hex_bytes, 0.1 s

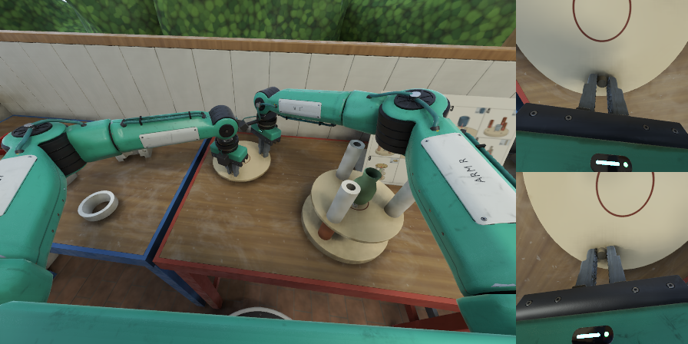R 22 493 568, -5 100 -4, -65 0 76, 16. L -88 493 466, 3 100 6, 89 0 -46, 16. Base. Camera 1346, 0 73 68, 100 0 0

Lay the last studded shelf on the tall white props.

8018037C4800800800FFF8097FE7B7800800800FEF800800800
